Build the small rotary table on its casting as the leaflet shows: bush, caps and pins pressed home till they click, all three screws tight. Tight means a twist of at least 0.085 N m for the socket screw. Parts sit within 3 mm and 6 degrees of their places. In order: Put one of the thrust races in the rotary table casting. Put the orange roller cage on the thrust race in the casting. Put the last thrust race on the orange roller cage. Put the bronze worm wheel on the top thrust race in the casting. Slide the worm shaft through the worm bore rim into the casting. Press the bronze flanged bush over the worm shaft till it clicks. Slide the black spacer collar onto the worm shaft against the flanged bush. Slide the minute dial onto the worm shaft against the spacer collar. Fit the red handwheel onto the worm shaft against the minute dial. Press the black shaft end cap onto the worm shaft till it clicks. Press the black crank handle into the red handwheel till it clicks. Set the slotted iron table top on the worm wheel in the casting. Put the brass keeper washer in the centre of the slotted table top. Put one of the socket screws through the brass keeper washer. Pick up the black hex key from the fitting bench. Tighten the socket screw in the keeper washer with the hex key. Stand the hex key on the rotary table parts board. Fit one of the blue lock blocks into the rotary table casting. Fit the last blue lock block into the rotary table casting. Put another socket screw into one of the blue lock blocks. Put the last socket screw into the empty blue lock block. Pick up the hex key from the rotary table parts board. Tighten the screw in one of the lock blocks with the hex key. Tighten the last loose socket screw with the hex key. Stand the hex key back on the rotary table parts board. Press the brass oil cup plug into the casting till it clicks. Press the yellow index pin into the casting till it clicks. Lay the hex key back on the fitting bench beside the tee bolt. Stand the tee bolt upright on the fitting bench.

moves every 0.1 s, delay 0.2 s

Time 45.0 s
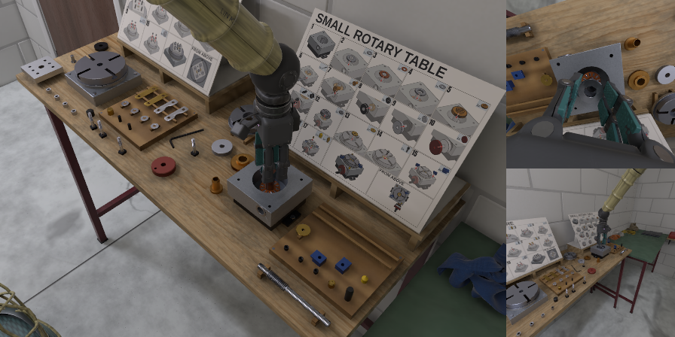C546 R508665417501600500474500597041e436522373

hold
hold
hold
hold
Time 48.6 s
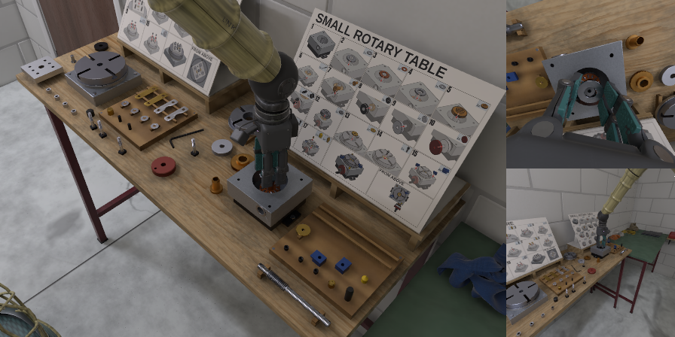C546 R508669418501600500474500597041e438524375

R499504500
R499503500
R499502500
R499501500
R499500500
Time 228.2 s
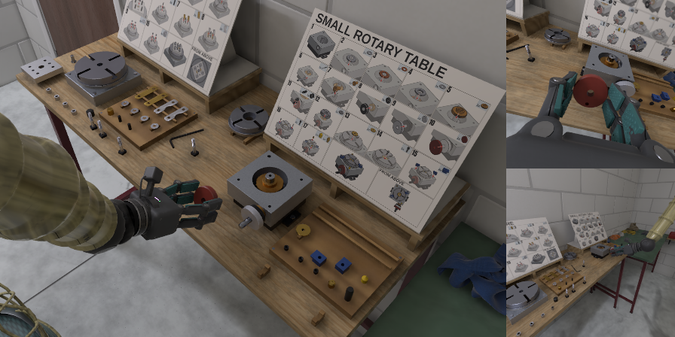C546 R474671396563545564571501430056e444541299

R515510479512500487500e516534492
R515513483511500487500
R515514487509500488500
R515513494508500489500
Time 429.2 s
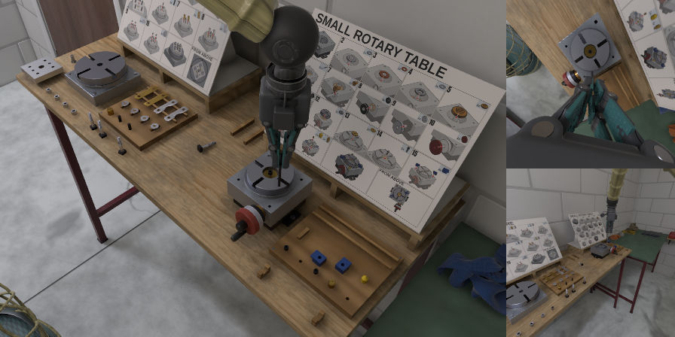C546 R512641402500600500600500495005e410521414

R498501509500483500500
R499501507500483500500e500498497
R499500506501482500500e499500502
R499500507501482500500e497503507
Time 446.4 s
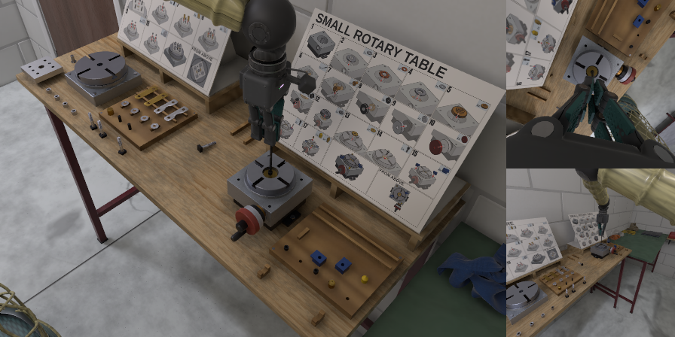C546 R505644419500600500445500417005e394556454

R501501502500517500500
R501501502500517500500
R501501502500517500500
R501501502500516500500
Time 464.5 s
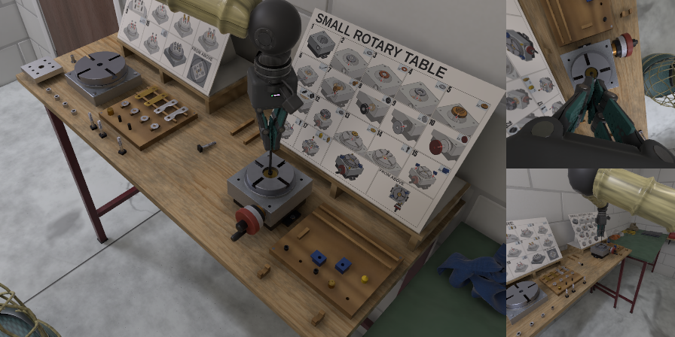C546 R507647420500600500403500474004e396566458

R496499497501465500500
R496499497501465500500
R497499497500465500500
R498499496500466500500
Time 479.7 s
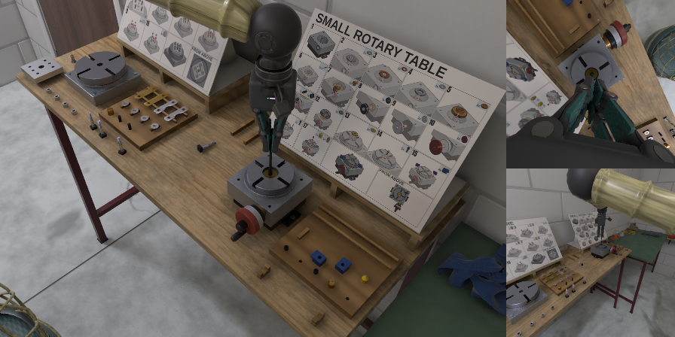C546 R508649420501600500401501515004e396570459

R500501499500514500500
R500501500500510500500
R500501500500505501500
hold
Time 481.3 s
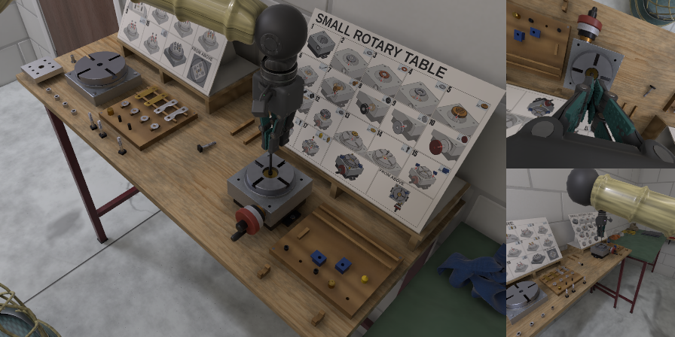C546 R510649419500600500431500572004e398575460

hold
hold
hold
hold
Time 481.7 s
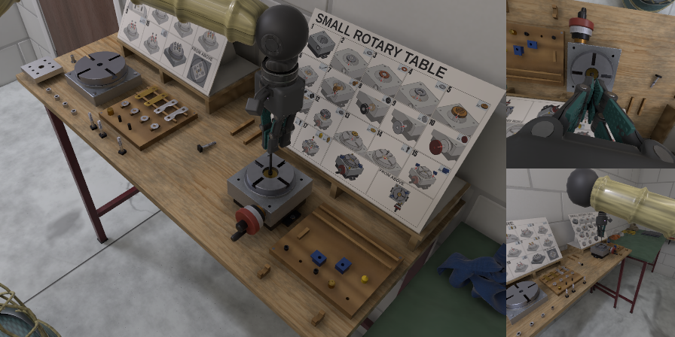C546 R511649419500600500442500582004e398576460

hold
hold
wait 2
R500501500500504501500
R500501500500508501500
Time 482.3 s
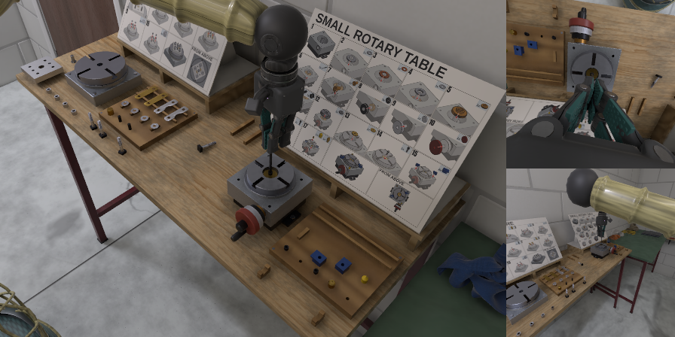C546 R511649419500600500442500582004e398576460

R500501499500512501500
R499501499500516500500
R500501499500518500500
R500501499500518501500
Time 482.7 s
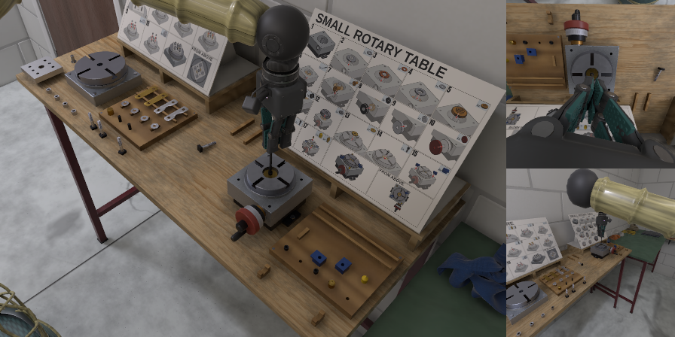C546 R511649419500600500454500589004e399576460

R500501499500518501500
R500501499500517500500
R499501498500517500500e501507501
R499501498500517500500
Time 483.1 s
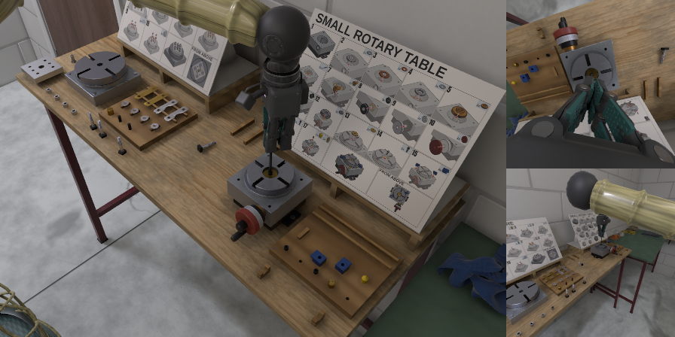C546 R511649418500600500480500598004e399578460

R500501499500514501500
R500501499500510501500
R499501500500505500500
R499501500
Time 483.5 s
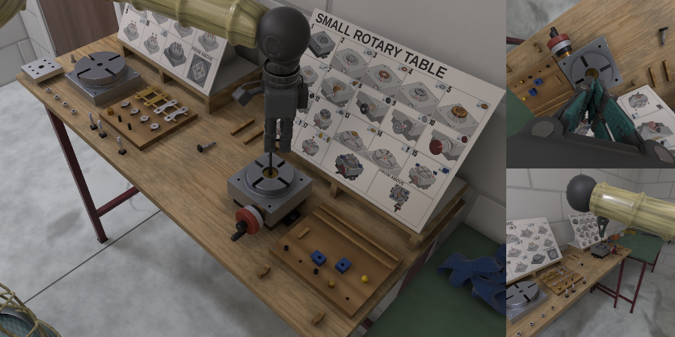C546 R511649417500600500502500600004e399580460

hold
hold
hold
R500500500500499500500
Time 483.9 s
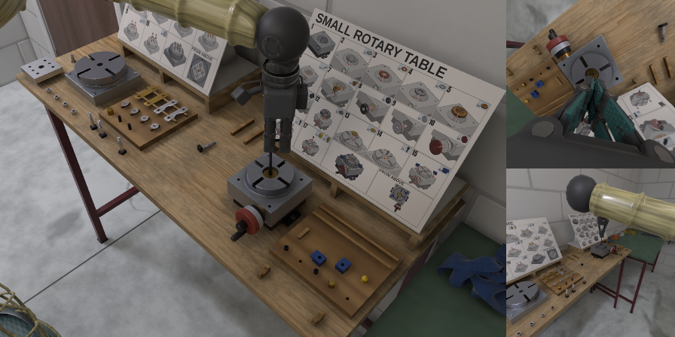C546 R511649417500600500505500600004e399580461

R500499500500498500500
R500498501500497500500
R499497501500497500500
R500496500500497500500
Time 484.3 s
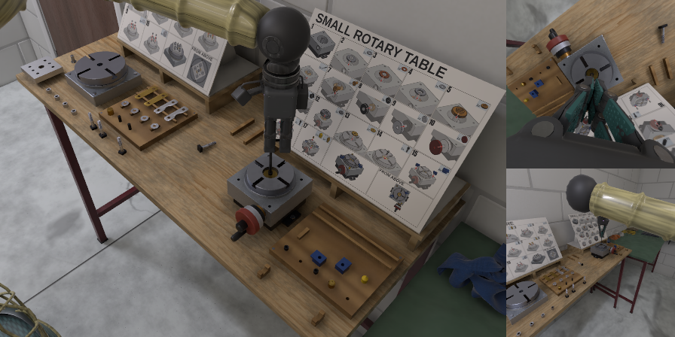C546 R511649417500600500503500600004e399580460

R499496500501497500500
R499497500501497500500
R500498500500497500500
hold
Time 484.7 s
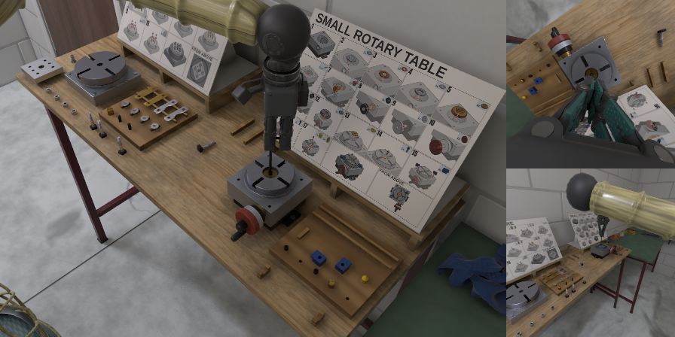C546 R511648417500600500499500600004e399579460

hold
hold
R499499501500496500500
R499499502500492500500
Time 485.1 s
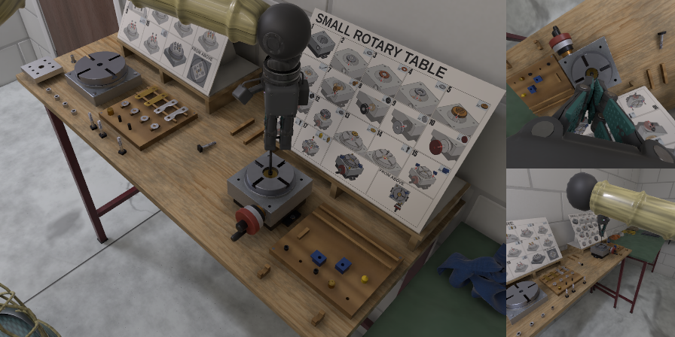C546 R511648417500600500496500600004e399579460

R500499502500485500500
R500500502500477500500
R499500503500471500500
R498499504500467500500
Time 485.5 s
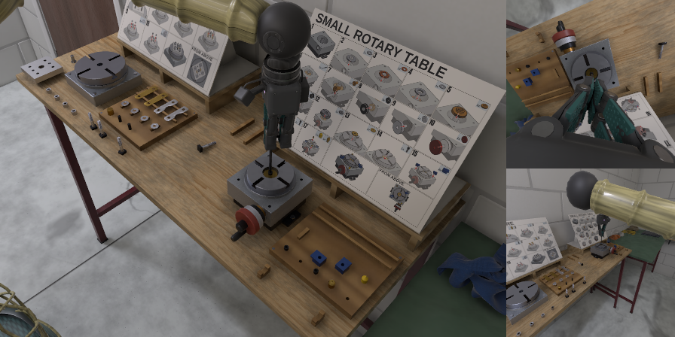C546 R511648418500600500479500598004e399578460

R497499504500466500500
R497500503500466500500
R497500502500465500500e497494500
R497499502500466500500
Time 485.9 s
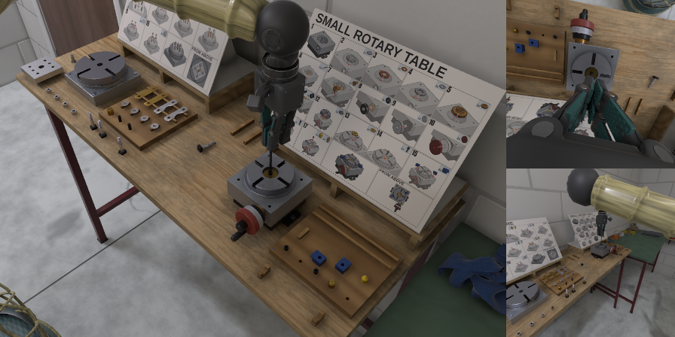C546 R510648419500600500435500576004e398575459

R496499502500466500500
R495499501500465500500
R496500501500465500500
R496499501500465500500
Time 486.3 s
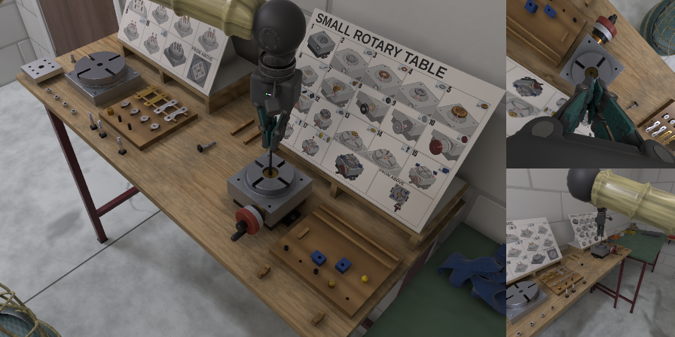C546 R509648420500600500406500533004e397571459

R495500500500465500500
R496499499500466500500
R496499498500466500500
R496500498500466500500
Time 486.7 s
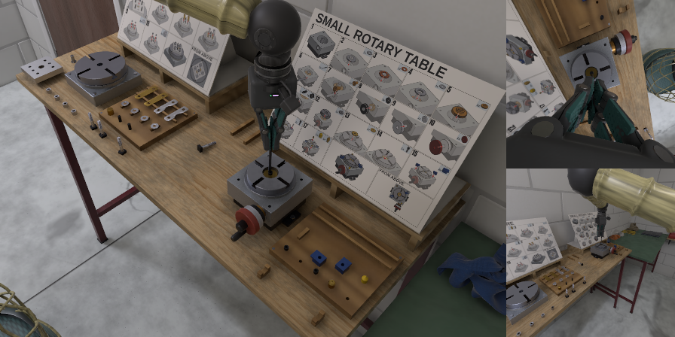C546 R507648420500600500402500480004e396567458

R496499498500465500500
R496499498500465500500
R497499497500465500500e500490495
R498499497500465500500
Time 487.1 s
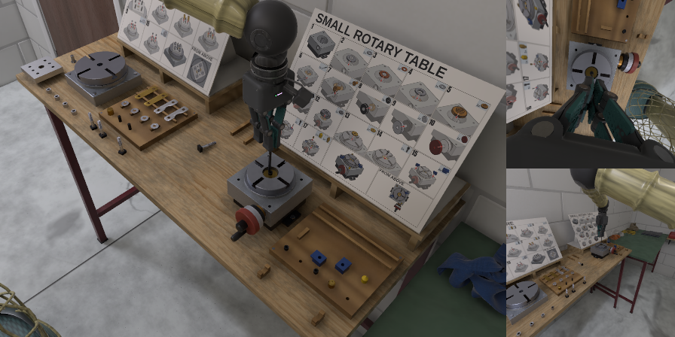C546 R506648419500600500426500433004e395562456

R498499497500465500500
R498500497500466500500
R499500496500466500500
R500500496500465500500
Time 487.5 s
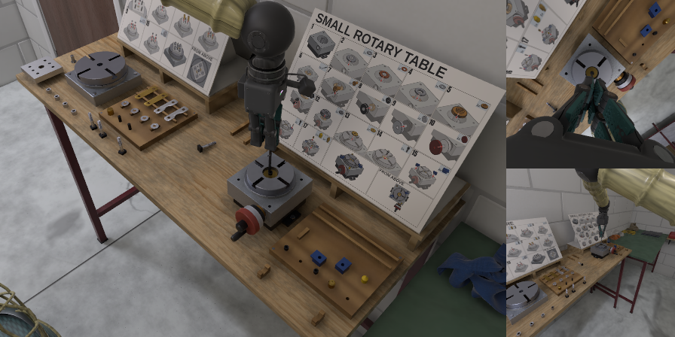C546 R505648418500600500469500405004e395556454

R501499496500465501500
R500498496500465500500
R501499496501465500500
R501499497500466500500
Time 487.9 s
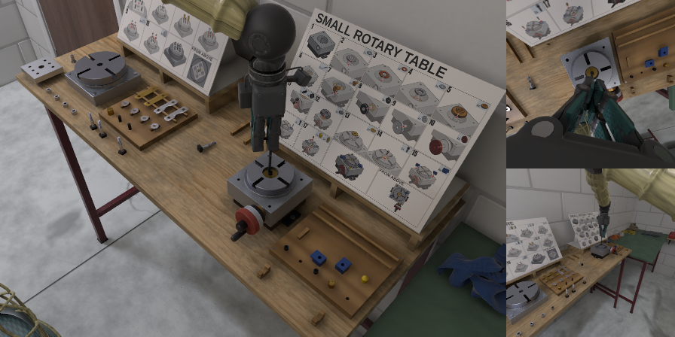C546 R505648416499600500522500402004e396551450

R502500497500466500500
R502500498500465500500
R503499497500465500500
R503499498500465500500
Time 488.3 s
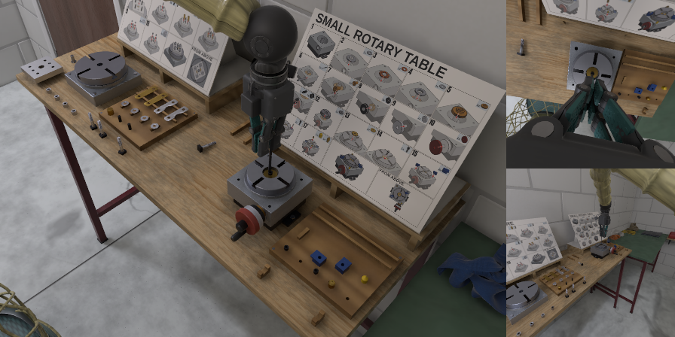C546 R506648415500600500568500426004e398544445

R503499498500466500500
R502499500500466500500
R503499499501465500500
R503499499501465500500
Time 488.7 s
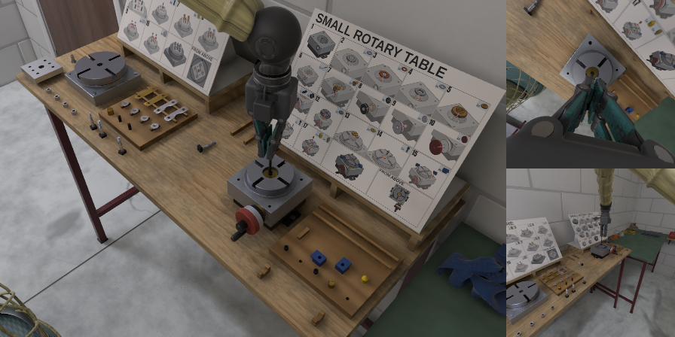C546 R507648414500600500596500471004e401538439

R504499500500465500500
R503500501500466500500
R503499502500469500500
R502499501500474500500
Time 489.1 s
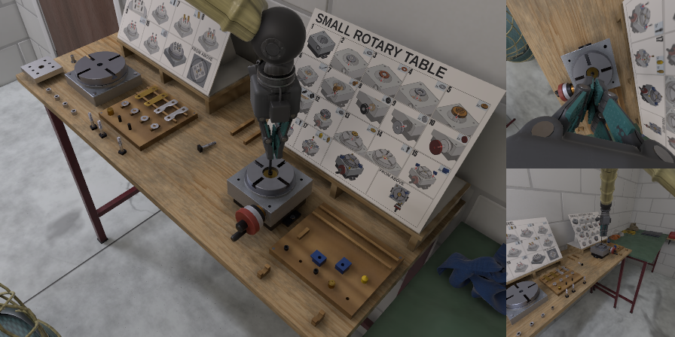C546 R509648414500600500597500524004e405532431

R502499501500482500500
R501500501500489500500
hold
hold
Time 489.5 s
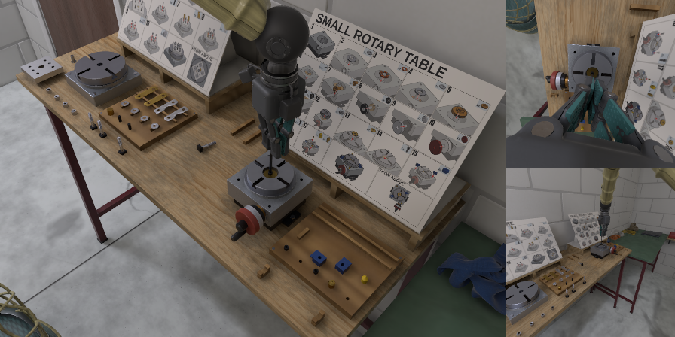C546 R510648414499600500584500555004e408528425

R499499500500500500500
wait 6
R499500501
hold
R499501501
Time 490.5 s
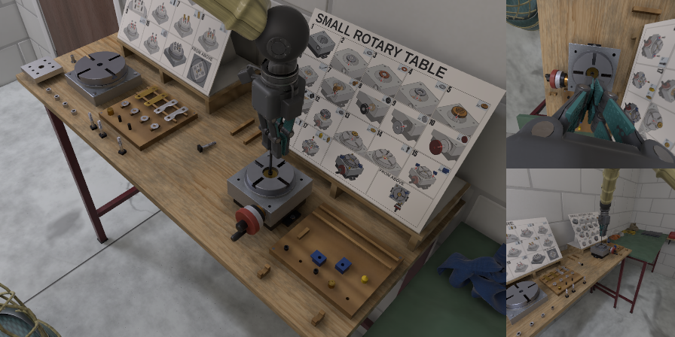C546 R510648415499600500582501557004e408527424

R500501500
R500501500
R500501500
hold
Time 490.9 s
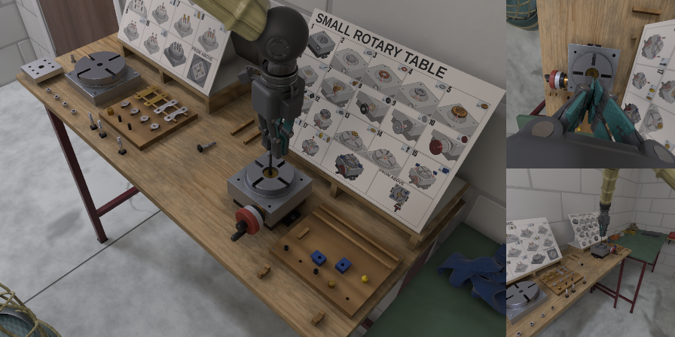C546 R510648415499600500582501557004e408528425

R499501500
R499501500
R500502500
R499502500
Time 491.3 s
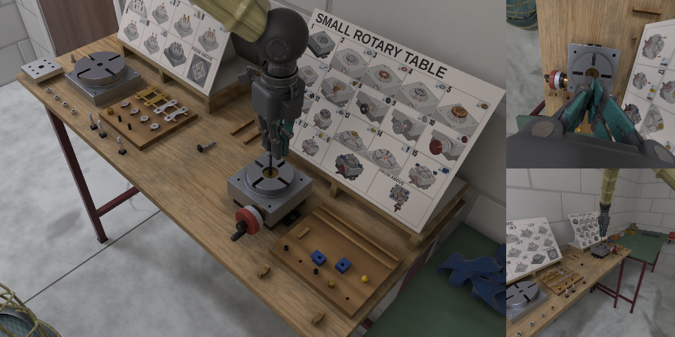C546 R510649415500600500582500557004e408528425

R499502500
hold
hold
hold
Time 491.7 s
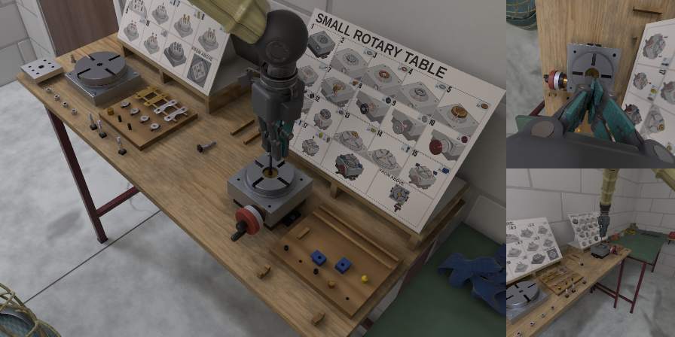C546 R510649415500600500582500557004e408528425

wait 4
R499501500500503500500
R498501500500508500500
R498501500500513500500
R498501499500517501500
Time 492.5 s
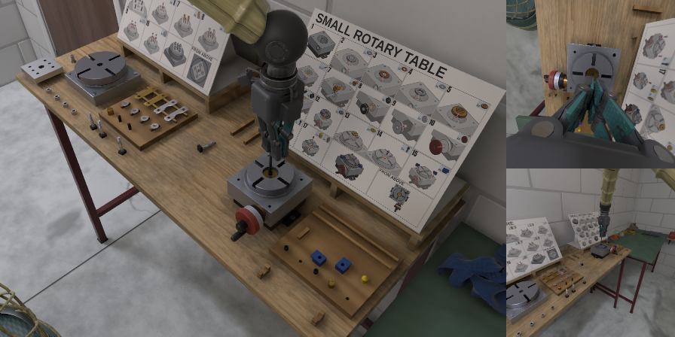C546 R510649415500600500583500556004e408528425

R498501499500518501500
R497501499500518500500
R497501500499519500500
R497501500499519500500
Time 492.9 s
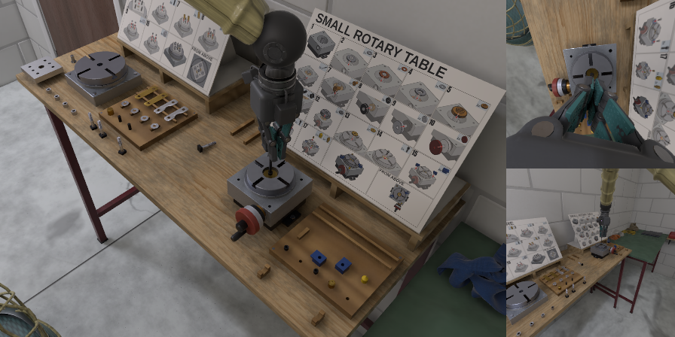C546 R509649414500600501594500535004e407530428

R498501500499519501500
R498501500500518501500
R498501500500514501500
R498501500500510500500
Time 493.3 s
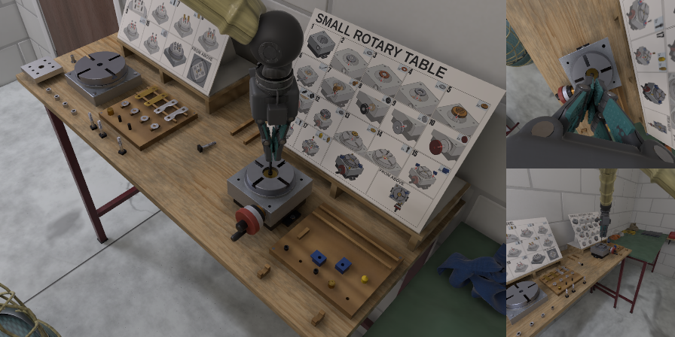C546 R508649414500600500600500508004e404534433

R498500500499506500500
hold
hold
hold
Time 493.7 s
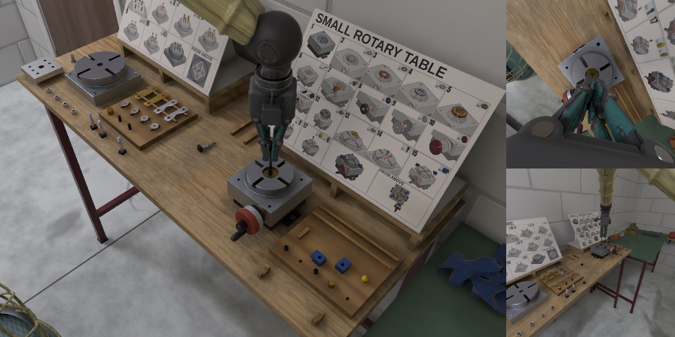C546 R508649414500600500600500492004e403536436

R500501499500503501500
R499501499500507501500
R498501499500511500500
R498501500499514500500
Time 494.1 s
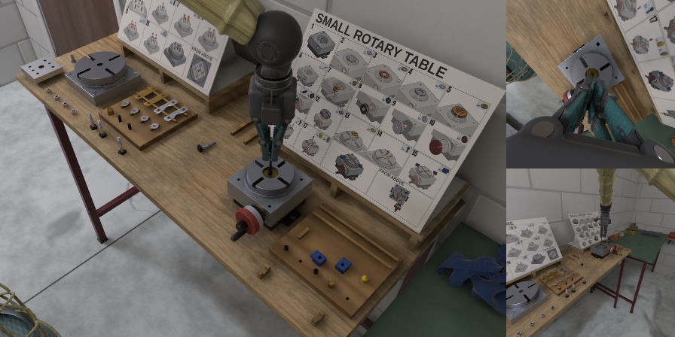C546 R508649414500600500599500490004e403536436

R498501500499515501500
R498501500499516501500
R497501500499516500500
R497501500499516500500
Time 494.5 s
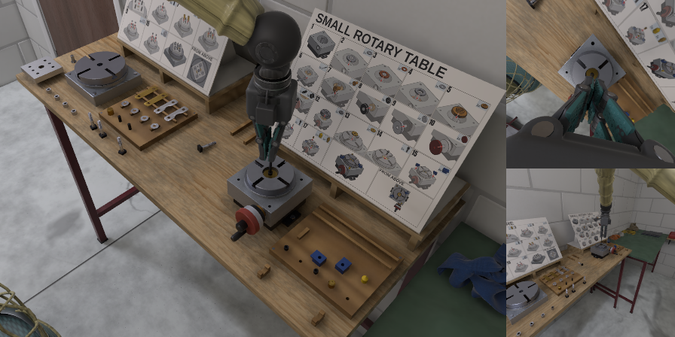C546 R507649414500600501596500471004e402538438

R498501501499516501500
R498501501499515501500
R498501502499512501500
R498501501500508500500
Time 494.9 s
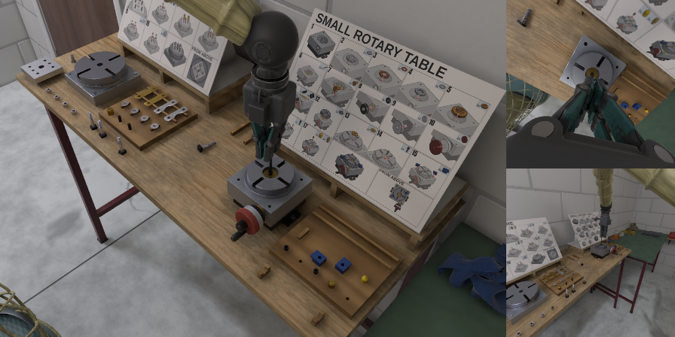C546 R507649414500600500586500449004e401541441

R499501501500504501500
R499501500500502501500
hold
hold
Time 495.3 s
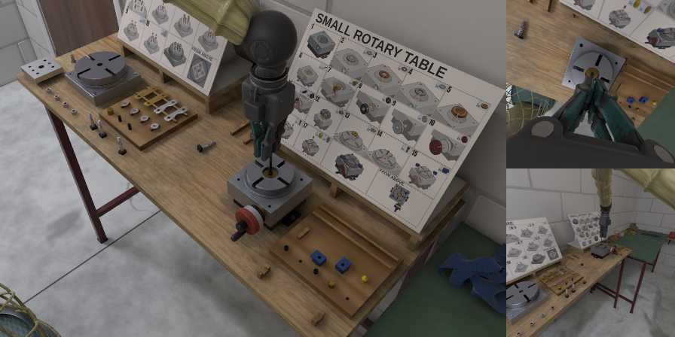C546 R506649415500600500579500438004e400543443

R499501501500503501500
R499501501500506501500
R499501501500510501500
R498501502500514501500
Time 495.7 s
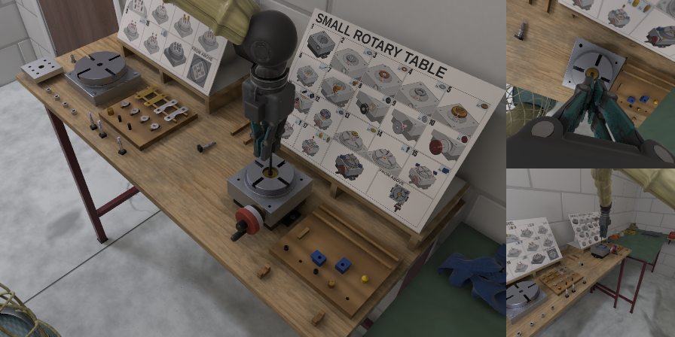C546 R506649415500600500577500436004e400543443

R498501502500515501500
R497501502500516500500
R497501502500516500500
R498501502500516501500
